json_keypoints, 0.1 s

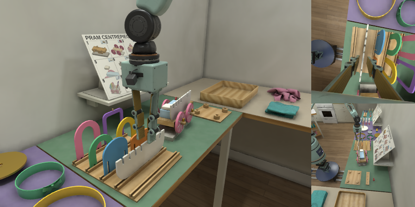R 704 253 129, 0 -1 -100, 100 4 0, 32. Base. Camera 302 731 462, 57 -75 -34, -80 -61 0
{"arm": {"points": [704.5, 254.1, 249.0, 678.3, 251.9, 129.1, 730.3, 254.2, 129.0]}, "base": [0.0, 0.0, 0.000]}

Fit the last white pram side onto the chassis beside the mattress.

{"arm": {"points": [704.7, 253.8, 247.5, 678.5, 251.8, 127.5, 730.4, 254.1, 127.4]}}
